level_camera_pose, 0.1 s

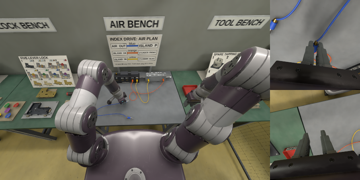R 357 583 300, 0 100 5, -100 0 -3, 31. L -93 724 396, 19 98 9, -45 0 90, 12. Base. Camera 784, 0 81 58, 100 0 0
R589646325500600505400500497031 L477681349519598509455500590012 B500500500

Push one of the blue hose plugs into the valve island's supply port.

L471680360514598515430499571000
